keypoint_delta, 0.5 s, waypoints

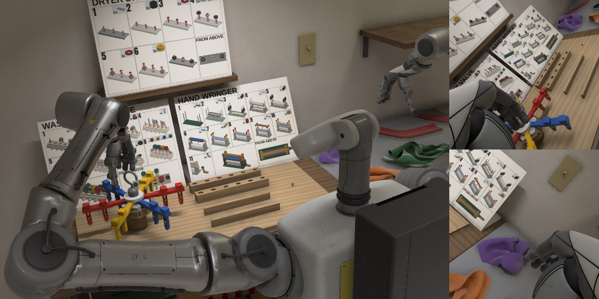R 485 575 1474, 0 100 0, -46 0 89, 104, tips 9 -10 133, 25 112 135, 7 113 135, -11 113 131. L -288 546 1078, 0 100 2, -21 1 -98, 62, tips 12 -12 134, 25 -90 136, 6 -90 135, -11 -90 131. Base. Camera 826, -3 42 91, 100 8 0

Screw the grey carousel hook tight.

R500500500500500500500500500 L504499479500498492503500501t500500500i500499500m500500500r500500500 B500500500
